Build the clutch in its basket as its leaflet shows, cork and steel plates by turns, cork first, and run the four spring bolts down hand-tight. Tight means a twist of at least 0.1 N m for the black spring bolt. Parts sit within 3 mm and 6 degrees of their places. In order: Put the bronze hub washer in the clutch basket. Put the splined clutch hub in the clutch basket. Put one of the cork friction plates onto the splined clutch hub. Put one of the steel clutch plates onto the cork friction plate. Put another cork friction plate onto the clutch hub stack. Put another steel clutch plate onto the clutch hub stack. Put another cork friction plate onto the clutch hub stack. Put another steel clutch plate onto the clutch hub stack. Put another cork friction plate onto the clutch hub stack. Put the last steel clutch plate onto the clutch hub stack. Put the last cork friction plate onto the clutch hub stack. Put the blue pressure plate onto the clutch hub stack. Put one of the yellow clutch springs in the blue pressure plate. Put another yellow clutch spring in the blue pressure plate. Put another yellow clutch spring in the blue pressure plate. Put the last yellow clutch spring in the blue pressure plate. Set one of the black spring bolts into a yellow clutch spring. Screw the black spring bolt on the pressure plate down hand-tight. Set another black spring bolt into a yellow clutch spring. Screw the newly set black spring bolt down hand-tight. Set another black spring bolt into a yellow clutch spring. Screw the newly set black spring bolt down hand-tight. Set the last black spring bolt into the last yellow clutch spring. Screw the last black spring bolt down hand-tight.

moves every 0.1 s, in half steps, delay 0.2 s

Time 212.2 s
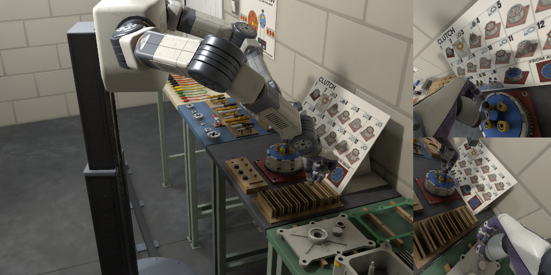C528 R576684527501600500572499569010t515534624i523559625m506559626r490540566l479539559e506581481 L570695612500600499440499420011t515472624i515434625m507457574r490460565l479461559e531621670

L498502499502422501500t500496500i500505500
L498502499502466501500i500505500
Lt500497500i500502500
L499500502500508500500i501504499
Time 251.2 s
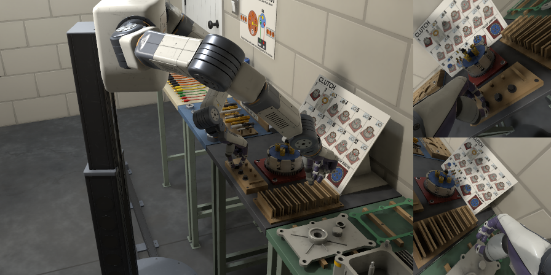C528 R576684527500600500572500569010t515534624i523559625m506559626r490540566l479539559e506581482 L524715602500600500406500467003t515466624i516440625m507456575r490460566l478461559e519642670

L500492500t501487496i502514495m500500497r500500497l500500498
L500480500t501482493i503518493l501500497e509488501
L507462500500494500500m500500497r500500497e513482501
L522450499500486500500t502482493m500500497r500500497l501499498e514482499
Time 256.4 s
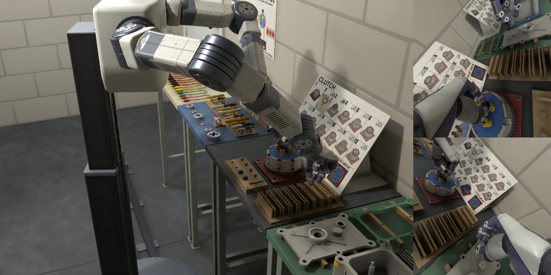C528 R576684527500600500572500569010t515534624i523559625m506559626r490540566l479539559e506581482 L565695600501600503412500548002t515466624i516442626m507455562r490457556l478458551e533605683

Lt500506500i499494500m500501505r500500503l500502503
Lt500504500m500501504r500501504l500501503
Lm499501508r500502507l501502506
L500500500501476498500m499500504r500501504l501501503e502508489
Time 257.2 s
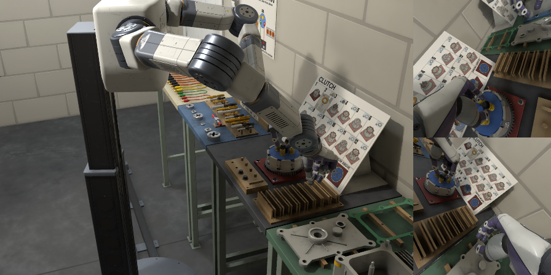C528 R576684528500600500572500569010t515534624i523559625m506559626r490540566l479539559e506581482 L564695600500600502402500521012t515472624i515434626m506456569r490458563l479461557e533607680

L500500500500376496500m500500502r500501502e493554405
L498500499502378497500m500500502
L500500500501378498500m500500502
L498500499501378498500t500496500i501506500m500500502e476544411
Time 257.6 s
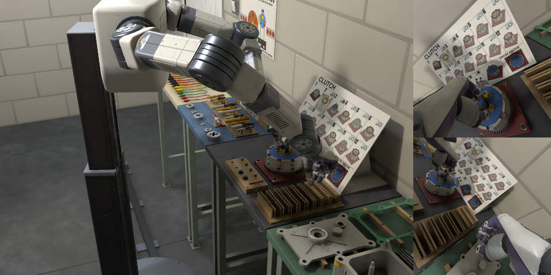C528 R576685527500600500572500569010t515534624i523559625m506559626r490540566l479539559e506581482 L565695600501600501418502442012t515472624i515434626m506456572r490459565l479461559e533619665

L500500500499378497500
L498500499502402497500i501506500
L496502502501446498500t500497501i500505500
Lt500497500i500501499
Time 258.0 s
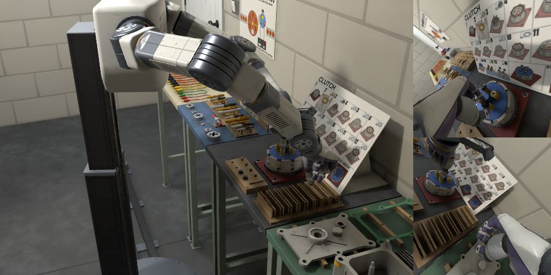C528 R576684527500600500572500569010t515534624i523559625m506559626r490540566l479539559e506581482 L565695600501600502487502401006t515469624i516438626m506457574r490460566l479461560e528627648

L501500503500498500500t500496500i500500499
L502500501500526500500t500498499i501505499e509490512
L503498499502570501500t501491497i502512497m500500498r500500498l500499498
L502498501501606503500t501484494i503519493m500500497r500500497l501500497
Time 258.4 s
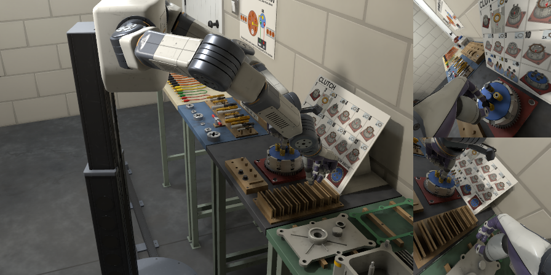C528 R576684527500600500572500569010t515534624i523559625m506559626r490540566l479539559e506581482 L564695600501600502501502400003t515466625i516440625m506456574r490460566l479461560e527629644

L500500500500620504500t502481493i504521492m500500497l501499497e525462580
L500500500500622504500m500500497r500500497l501499497
L500498500501622503500m500500497r500500497e521444587
L499498497501622503500t506482493m500500497l500500498
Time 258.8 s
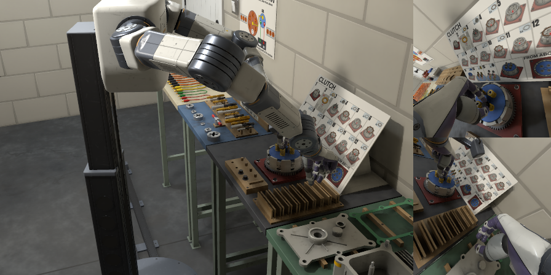C528 R576684527500600500572500569010t515534624i523559625m506559626r490540566l479539559e506581482 L564695600501600502436502423000t514465624i521444625m506456571r490460563l479460557e530625655

L499498497501622503500t509482493i494516492m500500497r500500497l500500498e508440588
L499498497500624504500t510484494m500500497l500500498
L498498499500622504500t511485495m500500497r500499497l500499498e498438578
L498498503501598503500i502515494m500500497l500499498
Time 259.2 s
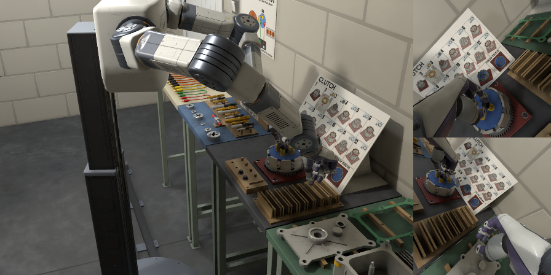C528 R576684527500600500572500569010t515534624i523559625m506559626r490540566l479539559e506581482 L565695600501600503400501496000t511465623i519444625m506456567r490460560l479460554e534614672

L498498503499552502500t506484495i502514495m500500497
Lt500492498i501508498m500500499
L499500497499498502500t496501500i500501500m500500502r500501501l500501501
Lt496504500i500500499m500500502
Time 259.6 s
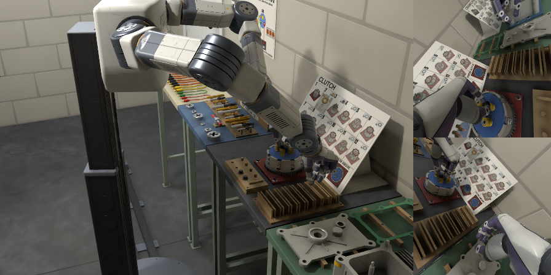C528 R576685528500600500572500569010t515534624i523559625m506559626r490540566l479539559e506581482 L564695601501600503413499549001t519465624i516442626m506456564r490459557l478459552e533605683

Lt497505500i500498499
L499500502500474500500t498507500i499494499m500500502r500500502l500500502
L499500502498430499500t499504500i499493499m500502504r500500502l501501504e502536466
L500500500499396497500i500495500m500502504r499499504l500500503
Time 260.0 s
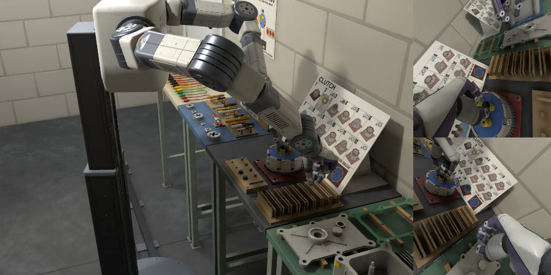C528 R576684527500600500572500569010t515534624i523559625m506559626r490540566l479539559e506581482 L564695600501600503411499546006t516469624i516439625m507456566r491460558l478460553e533605683

L501500498500382496500i500498500m500501504r499500504l500500503e502556418
L501502498500376496500r500500504l500500503
L501500498500376496500i500501500m500500502r500500502l500500502e492556407
L500500500501378498500m500500502r500500502
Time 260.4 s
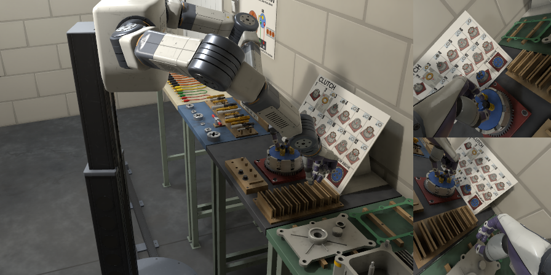C528 R576684527500600500572500569010t515534624i523559625m506559626r490540566l479539559e506581482 L564695600500600502402501480011t515472624i515434625m507458571r490460563l478460557e533613674

L500500500501376498500m500499502r500500502l501500501e483544408
L499500502502378497500t500496500i501509500m499498502l501501501
L500500500500378496500
L498502499501402498500t500496500i500505500
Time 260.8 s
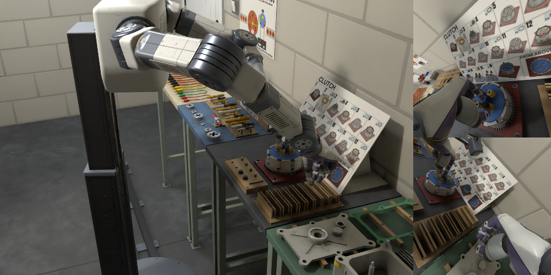C528 R576684527500600500572500569010t515534624i523559625m506559626r490540566l479539559e506581482 L565695600501600501449502414011t515472624i515434625m507458573r490460566l479460559e531624656

L497502501500446500500t500497500m500500501
L498500499500482500500t500497500
Lt500496500
L500500500500526500500t500498500
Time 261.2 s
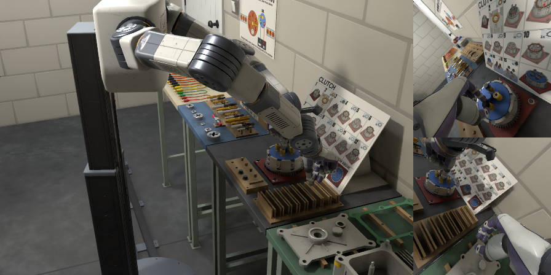C528 R576685527500600500572500569010t515534624i523559625m506559626r490540566l479539559e506581482 L564695600501600502502502400004t515468624i516439626m506456574r490460566l479461559e527629644

L500500500502570501500t500494498i501509497m500500499r500500499e516482544
L502500501502606501500t501487495i503516494m500500497r500500497l500500498
L502500501501620503500t502482493i504521492l501500497e526458581
L499500502501624505500m500500497r500500497
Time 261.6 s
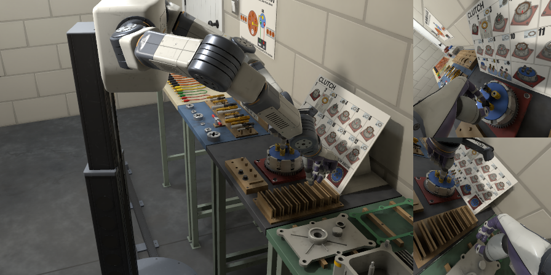C528 R576685527500600500572500569010t515534624i523559625m506559626r490540566l479539559e506581482 L564695600501600502473503404003t515466624i516440625m506456574r490460566l479461559e528628647

L497498501502622504500m500500497r500500497l501499497e519448586
L499498502501622503500t501482493i502517493m500500497r500500497
L500498500500622504500m500500497r500500497l500500498e508440593
L500498500500622504500m500500497r500500497l500500498
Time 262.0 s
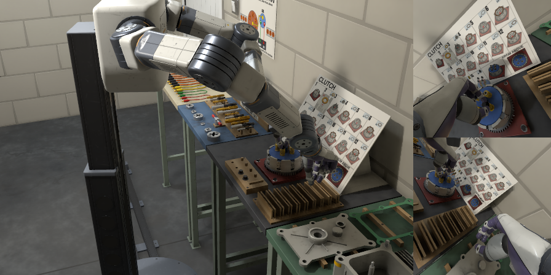C528 R576684527500600500572500569010t515534624i523559625m506559626r490540566l479539559e506581482 L564695600501600503411502455001t516465624i518443625m506456570r490460562l479461556e532620663

L500498500500624504500e498440578
L500498500499598502500m500500497r500499498l500499498
L500498500497552501500
Lt500491497i500509497m500500499
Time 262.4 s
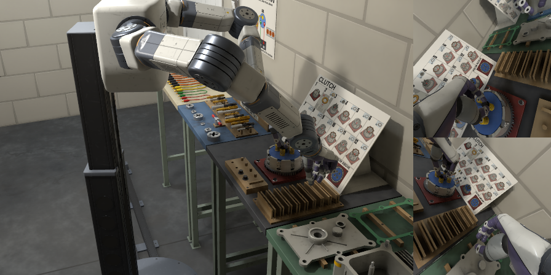C528 R576684527500600500572500569010t515534624i523559625m506559626r490540566l479539559e506581482 L564695600501600504407499536000t516465624i518442625m506456567r490460559l479460553e533609679

L500498500499500502500t500501500i500501500m500500502r500501501l500501501
Lt500502500i500498500m500500502
Lt500504500i500496500
Lt500504500
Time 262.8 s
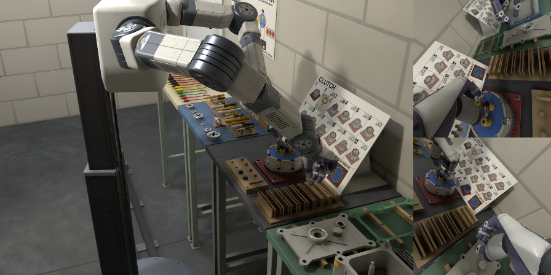C528 R576685527500600500572500569010t515534624i523559625m506559626r490540566l479539559e506581482 L564695600501600503412499548002t516466624i518441626m506456566r491460558l479460553e533606683

Lt500503500i500498500
Li500498500m500500502r500500501l500500501
L501500498500492500500t500501500i499498500m500500504r500500504l500500503
L501500498500458500500t500502501i498498500m500500505r500500503l500500503e502518480
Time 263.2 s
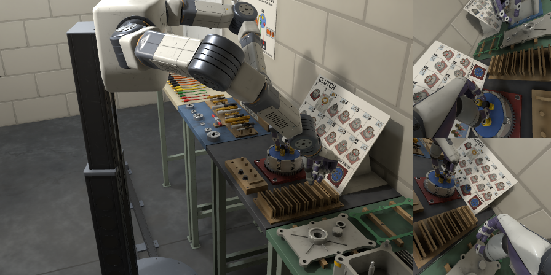C528 R576684527500600500572500569010t515534624i523559625m506559626r490540566l479539559e506581482 L564695600500600503412499548008t516470624i518437625m506456567r491461559l479461553e533605683

L500502500499422497500i498498500m500500505l501500503
L500502500499400497500m500500502r500500502l501500503e504546439
L500500500500394496500t499500500i499499500m500500502l500500502
L501498498500392496500i499500500r500500502l500500502
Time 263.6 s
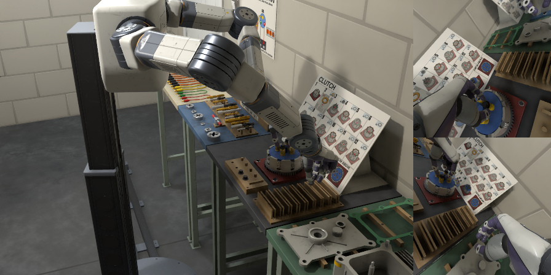C528 R576684527500600500572500569010t515534624i523559625m506559626r490540566l479539559e506581482 L564695600500600502401500515011t516472624i516435625m506457573r491461562l479461557e533609680

L498502499500390496500r499500502e493552414
L500502500501392498500
L500500500501392498500t500495500i500505500r500499502
L500500500501392498500r500499501e482538422
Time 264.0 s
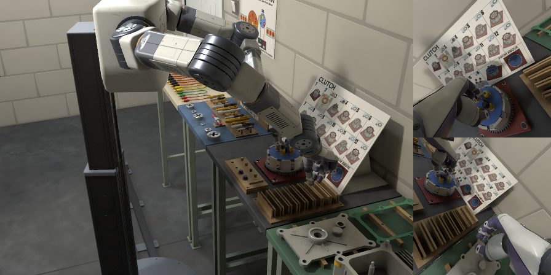C528 R576684527500600500572500569010t515534624i523559625m506559626r490540566l479539559e506581482 L564695600501600502416502445011t515471624i515434626m506457574r490461565l479461559e532619666

L497500501501400498500t500495500i500506500
L499500502501432498500t500495500i501506500
L499502502501470498500t500497499i500504499
Lt501491497i502510496m500500498r500500498l500500499
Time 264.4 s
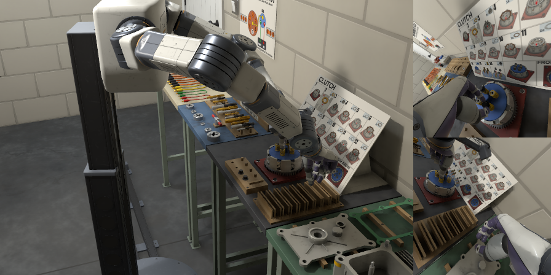C528 R576685527500600500572500569010t515534624i523559625m506559626r490540566l479539559e506581482 L564695600501600502471502404003t515467624i515439626m506457574r490460566l479461559e529627651

L500502500500506500500t502483494i503516493m500500497r500500497l500500497
L500500500499542502500t502481493i503518493l501500497
L501500498501580503500t502481493m500500497r500500497e518472552
L500500500501602503500m500500497r500500497l501499498
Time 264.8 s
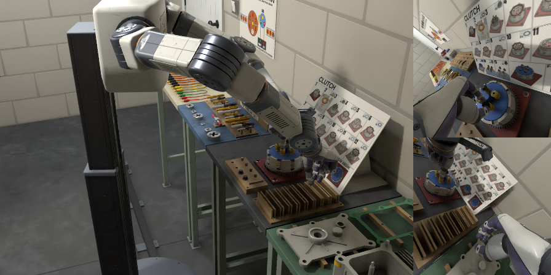C528 R576684527500600500572500569010t515534624i523559625m506559626r490540566l479539559e506581482 L564695600501600502474503403001t515465624i516442625m506456572r490460564l479461557e528628648

L500500500501606503500i503518493m500500497l501500498
L500500500501608503500m500500497r500500497l500500498e516454579
L500498500501608503500m500500497l500500498
L500498500501608503500e507448579
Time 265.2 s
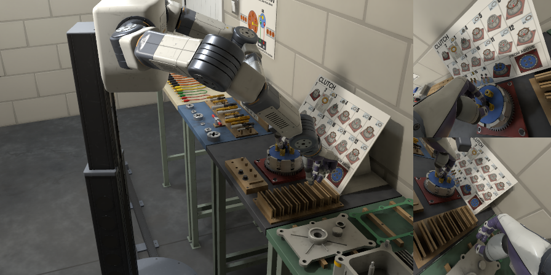C528 R576684527500600500572500569010t515534624i523559625m506559626r490540566l479539559e506581482 L564695600501600503419502441000t515464624i516442625m506456569r490460561l479460555e532622660

L500500500501606503500m500500497r500499498l500499498
L500498500500608504500e499444572
L500498500500600504500
L500498500499568502500m500499498r500499498l500499499
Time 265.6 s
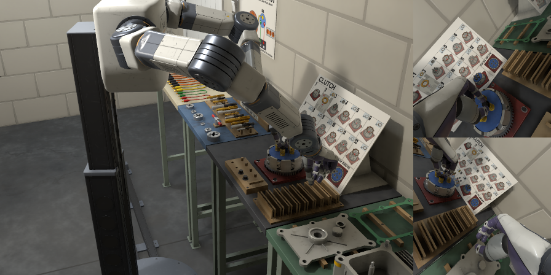C528 R576684527500600500572500569010t515534624i523559625m506559626r490540566l479539559e506581482 L564695600501600504401501511000t515464624i516442625m506456565r490460558l479460553e533613675

Lt502486495i503514495r500499499
Lt501495499i501505499m499500500
L498498499499498502500t500501500i500499500m500501501r500501501l500501501
Lt500503500i499497500
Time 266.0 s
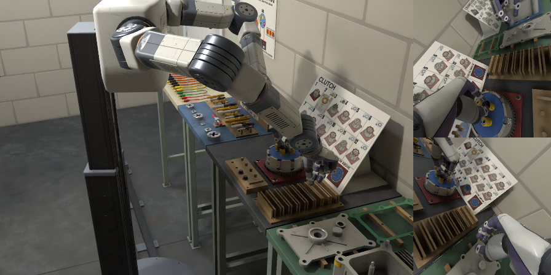C528 R576685527500600500572500569010t515534624i523559625m506559626r490540566l479539559e506581482 L564695600501600503413499549001t515464624i516442625m507455563r490459557l478459551e533606683

L501500498500490500500t500505500i499496500e502500492
L501502498500452500500t500506500i499495499m500500502r500500503l501501503e503520476
L501502498499410497500m500501507r500501504l501501504
L500500500499386497500i500498500l500501503e501558431
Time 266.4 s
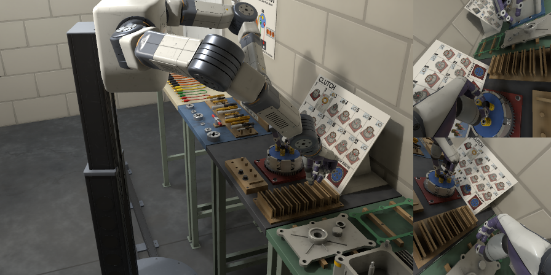C528 R576684527500600500572500569010t515534624i523559625m506559626r490540566l479539559e506581482 L564695600501600503410499544006t515468624i515438626m507456564r491460558l478460552e533606683

L500500500500380496500m500500504r499499504
L500500500500376496500m500499503r499499504l500500502e495556406
L498502499500376496500m500500502
L500500500501376498500m500500502r500500502e484548406
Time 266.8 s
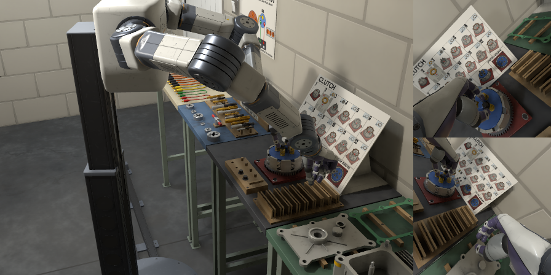C528 R576684527500600500572500569010t515534624i523559625m506559626r490540566l479539559e506581482 L564695600500600502404501471011t515472624i515434625m507457571r490460563l478461556e533615672

L497502501501376498500t500496500i500505500m500500502l501500502
L499500502501378498500r500500501
L497502501501386498500i500505500e477528421
L497502501501422498500t500497500i501505500l500500501
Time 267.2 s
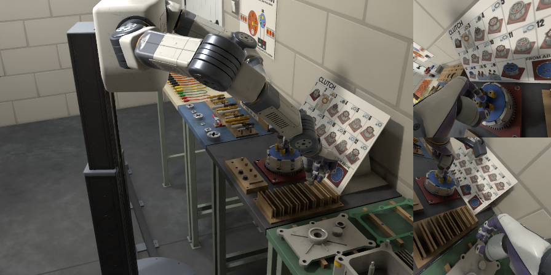C528 R576684527500600500572500569010t515534624i523559625m506559626r490540566l479539559e506581482 L564695600501600502458502409008t515470624i515437626m507457573r490460566l479461558e530626654

L498502499501466498500t500497500
Li500501500
L500500500500508500500i500503499
L502500501500546500500t500494498i501510497m500500499r500500499l500500499
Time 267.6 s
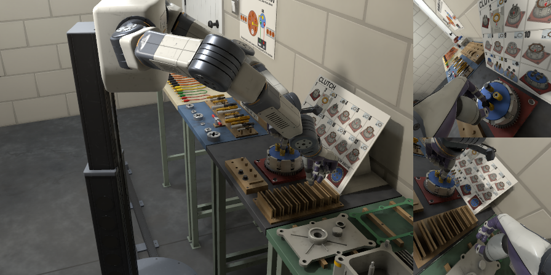C528 R576685527500600500572500569010t515534624i523559625m506559626r490540566l479539559e506581482 L564695600501600502502502400003t515466624i516440626m507457574r490460566l479461560e527629644

L502500501501590503500t501487495i503517494m500500497r500500497l501500497e519480558
L500500500501616503500t502482493i504522491
L500498500502622504500i504520492m500500497r500500497l501499497e524458584
L500498500501624503500t502482494m500500497r500500497l501500497
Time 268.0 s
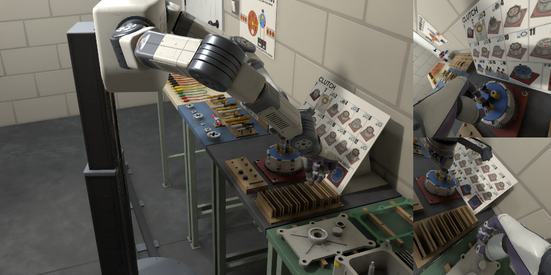C528 R576684527500600500572500569010t515534624i523559625m506559626r490540566l479539559e506581482 L564695600501600502464503407001t515465624i516442626m507457572r490460564l479461558e528628649

L501498498501624503500m500500497l500500498e519442590
L499498497500622504500m500500497r500500497l500500498
L499498497501622505500t506482494m500500497r500499497l500500498e505440585
L499498497500622504500
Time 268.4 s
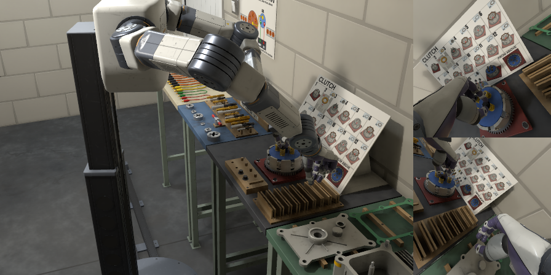C528 R576684528500600500572500569010t515534624i523559625m506559626r490540566l479539559e506581482 L564695600501600503406502466000t513465624i522444626m507456568r490460561l479461555e532619666

L498498499500614504500t507484495i497517493m500500497r500499497l500499498e498442566
L497498498499576502500t508485495i497516493m500500497
Lt505489497i498513495m500500498
L498500499t500496499i503505499m500500501r500500501l500501501
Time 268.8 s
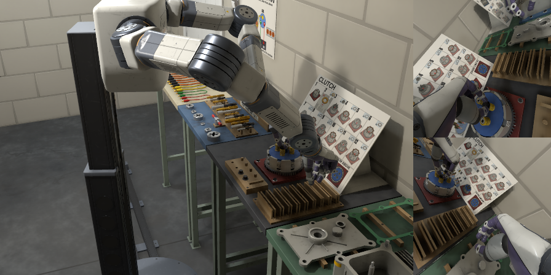C528 R576684527500600500572500569010t515534624i523559625m506559626r490540566l479539559e506581482 L565695600501600504409499542000t513465624i518443626m507456565r490459558l479460552e533608681

L498500499499496502500t498500500i505500500m500500502l500501501
Lt498502500i504498500
Lt499504499i503497499
Lt500507500i499493499m500500504r500501504l501500503
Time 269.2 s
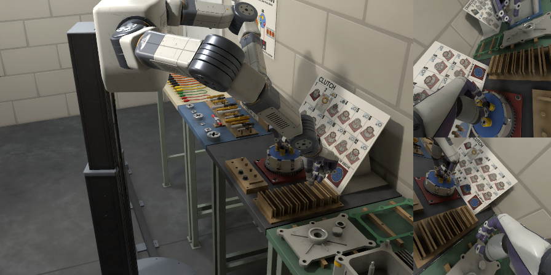C528 R576685527500600500572500569010t515534624i523559625m506559626r490540566l479539559e506581482 L564695600501600503412499548002t514466624i520441626m507456565r490459558l478460553e533606683

Lt501505500i497493499m500500506
Li496495500m499500506
L502500501500476500500t501500500i497499500m499500505r500500502l500500502
L502500501499432497500i497501500r500500502e502534466
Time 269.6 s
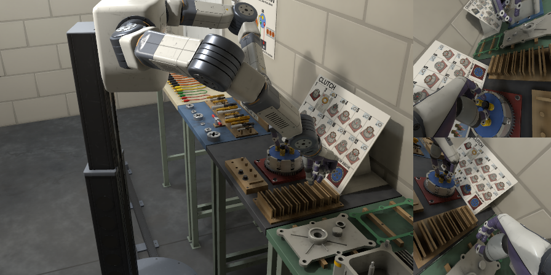C528 R576684527500600500572500569010t515534624i523559625m506559626r490540566l479539559e506581482 L564695600501600503412499547011t514472624i519434625m507457570r490460562l479461555e533606683

L498500499499396497500m500500502r500500502l500500502
L499500497499380497500r500500502l500500502e501558419
L500502500499376497500r500500502
L500500500500378496500l500500502e493554405
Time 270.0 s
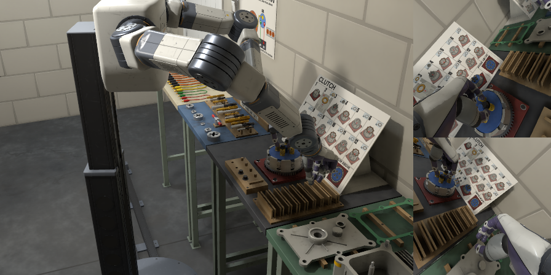C528 R576684528500600500572500569010t515534624i523559625m506559626r490540566l479539559e506581482 L564695600500600502401500511011t514472624i516434625m506457574r490460564l478461557e533612678

L500500500502378497500
L500500500502376497500
L497502501501376498500t501496500i500504500e477542410
L497502501499378497500
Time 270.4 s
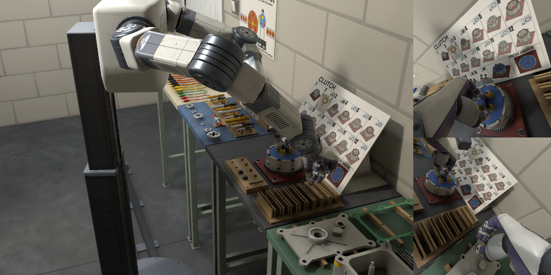C528 R576685527500600500572500569010t515534624i523559625m506559626r490540566l479539559e506581482 L565695600501600502432502427011t514472624i516434625m506457574r490460566l478461559e531623661

L498500499501404498500i500504500
L497502501501446498500t500497500i500505500
Lt500497500
L499500502500498500500t500497500i500504500
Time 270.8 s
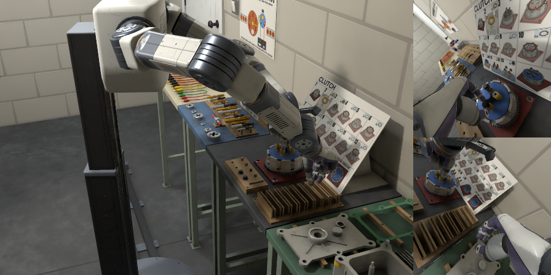C528 R576685527500600500572500569010t515534624i523559625m506559626r490540566l479539559e506581482 L564695600501600502498502400005t515468624i516438625m506457574r490460566l478461560e527630645

L500500500499526502500t500497500i500499500
L501500498501570503500t500494498i501507497m500500499l501500499e516480544
L502500501501606503500t501487496i503515495m500500497r500500497l501500497
L499500502501620503500t502483493i504521492
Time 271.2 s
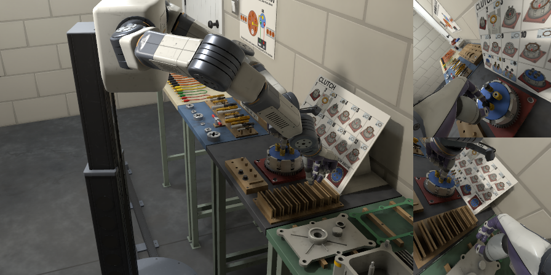C528 R576684527500600500572500569010t515534624i523559625m506559626r490540566l479539559e506581482 L564695600501600502491502400002t515466624i516440626m506457574r490460566l478461560e527630644

L499498502501622503500m500500497r500500497e523456586
L500498500501622503500t502482493m500500497r500500497l500500498
L501498498501622503500m500500497l501500498e514444590
L499498497501622503500m500500497r500500497l501499498
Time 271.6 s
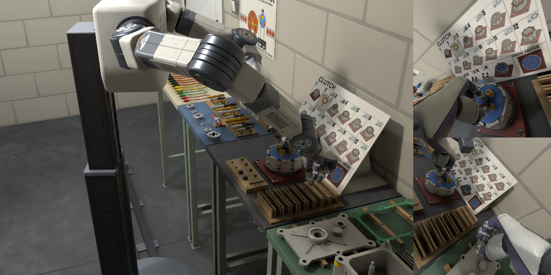C528 R576684528500600500572500569010t515534624i523559625m506559626r490540566l479539559e506581482 L564695600501600503422502438000t515465624i519443625m506456571r490460563l479461557e531624659

L499498497501622503500t504482493m500500497r500500497l500499498e502440587
L498498499500622504500
L498498499500598504500t506482493m500500497r500499497l500500498e499446553
L498498499499552502500
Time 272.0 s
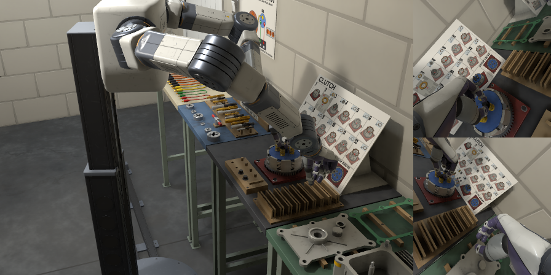C528 R576684527500600500572500569010t515534624i523559625m506559626r490540566l479539559e506581482 L564695600501600504401500517000t514464623i520443625m506456567r491460559l479460554e533613677

Lt502491497i499510496m500500499r500500499l500500499
Lt499500500i500501500m500500502r500501501l500500501
L497498498499496502500t499502500i500498500m500500502
Lt500504500i501496500
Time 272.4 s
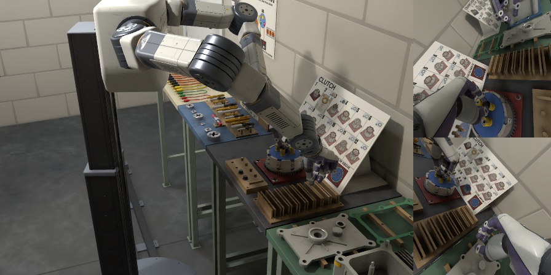C528 R576685527500600500572500569010t515534624i523559625m506559626r490540566l479539559e506581482 L564695600501600503413500549000t514465624i519442625m506456565r491460557l479460552e533606683

L498500499500474500500t500506500i499494499m500500502r500500502l500500502
L501502498500430500500t501505501i499494500m500500505r500500503l500500503e502538466
L501502498499396497500i497496500m500500506r500501503l500500503
L501500498500380496500i497499500m500500505r499499505l500500503e501558419
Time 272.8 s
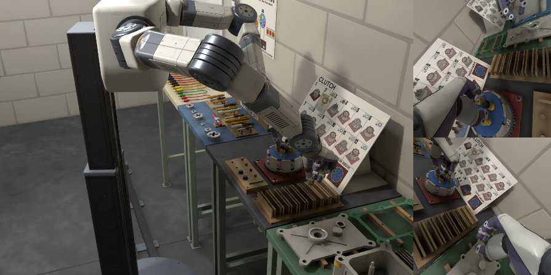C528 R576684527500600500572500569010t515534624i523559625m506559626r490540566l479539559e506581482 L564695600501600503407499538008t514470624i519437625m506456568r491460559l478460554e533607683

L500500500500378496500
L500500500500376496500r500499503l500500502e492552404
L499502502499376497500i499500500m500500501r500500502
L500500500501376498500
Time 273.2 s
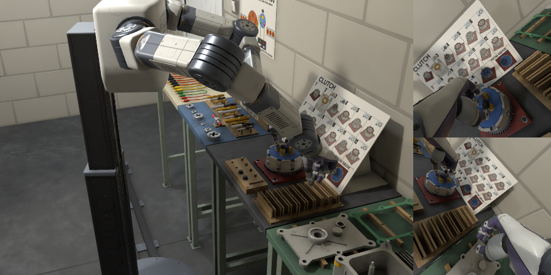C528 R576685527500600500572500569010t515534624i523559625m506559626r490540566l479539559e506581482 L564695600501600502408501461011t515472625i516434625m506457573r490460564l478460558e533618670

L499502502501376498500t500494500i499504500l501501501e478542408
L500502500502378497500i500505500
L498502499502402497500t500494500i500505500
L497502501500446500500t500496500i500505500
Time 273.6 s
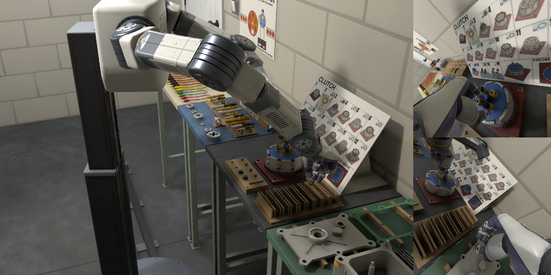C528 R576684527500600500572500569010t515534624i523559625m506559626r490540566l479539559e506581482 L564695600501600502468502405008t515469625i515436626m506457574r490460566l479460559e529628652

L499500502500482500500t500498500i500502500
Lt501492497i501508497m500500499r500500499l500500499
L500500500500526500500t502484494i503514494m500500497r500500497l500500497
L502500501502570501500t502480492i503517493e517484542
